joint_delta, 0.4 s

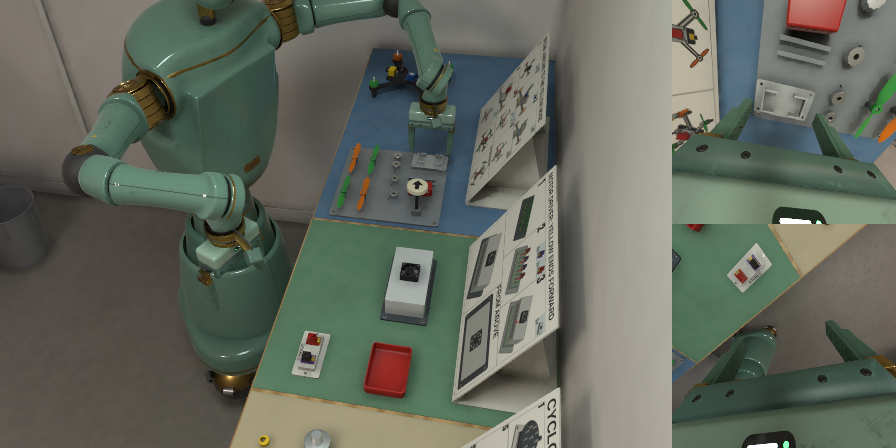R joints 121 57 -106 75 -120 119 157, 539 -435 1067, 0 0 -100, 0 -100 0, 110. L joints 107 50 -110 96 120 -90 5, 517 290 912, 0 0 -100, -92 -40 0, 85. Torso joints 294. Base. Camera 1234 -983 2006, -46 56 -68, 80 60 -4

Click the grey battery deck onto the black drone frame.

R500499500499500500500500 L483497501493483515493495 B500500500
